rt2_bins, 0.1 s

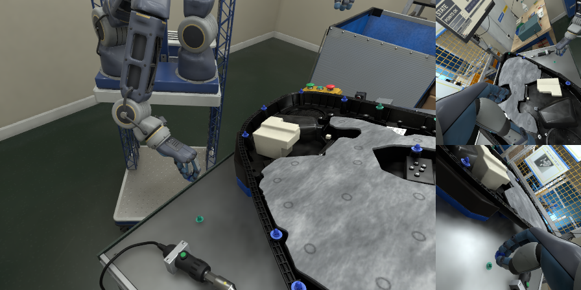R 657 117 951, 23 23 -95, 38 87 30, 5, tips 13 30 104, 20 46 105, 6 48 106, -8 35 49. L 379 475 1330, 0 0 -100, -100 0 0, 81, tips 13 10 103, 18 -89 104, 3 -89 105, -11 -90 102. Camera 1108 115 1463, -74 11 -66, 7 99 9

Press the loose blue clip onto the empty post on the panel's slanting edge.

0 128 140 142 127 128 127 255 128 128 128 128 128 128 128 128 128 128 128 128 128 128 128 128 128 128 0 128 128 128 128 128 128 128 128 128 128 128 128
